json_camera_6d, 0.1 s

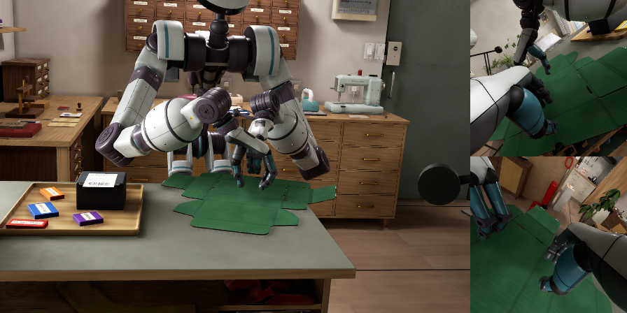R 48 73 1558, -3 97 24, 100 4 -3, 40, tips 21 28 153, 30 88 155, 6 88 154. L 58 36 1737, -7 100 -1, 6 2 100, 40, tips 21 -28 153, 30 -88 154, 6 -88 155. Base. Camera 1361, 6 -97 -24
{"right": {"position": [0.048, 0.073, 1.558], "rotation": [0.040, -0.241, 0.970, 0.999, 0.043, -0.031], "gripper": 0.040, "thumb": [0.021, 0.028, 0.153], "index": [0.030, 0.088, 0.155], "middle": [0.006, 0.088, 0.154]}, "left": {"position": [0.058, 0.036, 1.737], "rotation": [-0.995, -0.072, 0.062, 0.061, 0.018, 0.998], "gripper": 0.040, "thumb": [0.021, -0.028, 0.153], "index": [0.030, -0.088, 0.154], "middle": [0.006, -0.088, 0.155]}, "base": [0.000, 0.000, 0.000]}

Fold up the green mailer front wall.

{"right": {"position": [0.034, 0.047, 1.554], "rotation": [0.045, -0.240, 0.970, 0.999, 0.039, -0.036], "gripper": 0.041, "thumb": [0.021, 0.027, 0.153], "index": [0.030, 0.088, 0.154], "middle": [0.006, 0.088, 0.154]}, "left": {"position": [0.058, 0.036, 1.737], "rotation": [-0.995, -0.072, 0.062, 0.061, 0.018, 0.998], "gripper": 0.040, "thumb": [0.021, -0.028, 0.153], "index": [0.030, -0.088, 0.154], "middle": [0.006, -0.088, 0.155]}, "base": [0.000, 0.000, 0.000]}
